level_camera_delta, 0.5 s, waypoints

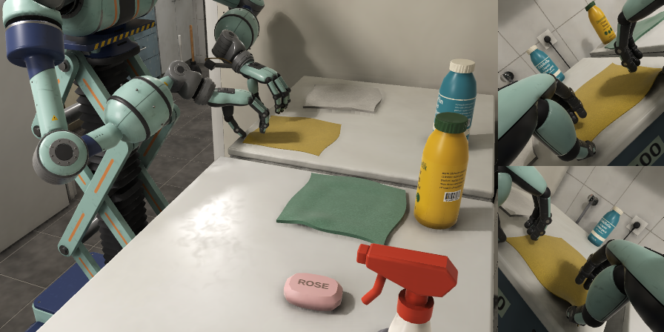R -4 497 1155, 38 93 2, 93 -38 3, 34, tips 15 22 124, 21 71 125, 4 71 126, -12 72 121. L 48 499 1288, 28 93 -23, -73 36 58, 36, tips 15 -21 125, 21 -72 125, 4 -71 125, -13 -72 122. Camera 526, -1 46 89, 100 2 0

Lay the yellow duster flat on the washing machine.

R485431507499500536501t500499500i500500500m500500500r500500500 L487428505522500528499t500499500i500500500m500500500r500500500
